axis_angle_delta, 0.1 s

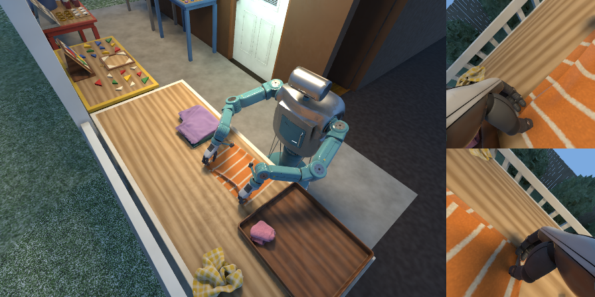R 716 -143 824, -5 0 -100, 100 3 -5, 24, tips 15 28 124, 21 69 125, 4 67 126. L 703 165 825, -20 -1 -98, -98 -3 20, 27, tips 15 -26 125, 21 -68 125, 4 -67 125. Base. Camera 1207 539 1970, -41 -48 -77, -79 61 4

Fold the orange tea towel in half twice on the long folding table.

right position: 0.0 0.0 0.0; gripper: 2.3; thumb: 0.0 0.0 0.0; index: 0.0 -0.3 0.0; middle: 0.1 -0.1 0.0
left position: 0.0 0.0 0.0; thumb: 0.0 0.0 0.0; index: 0.0 0.0 0.0
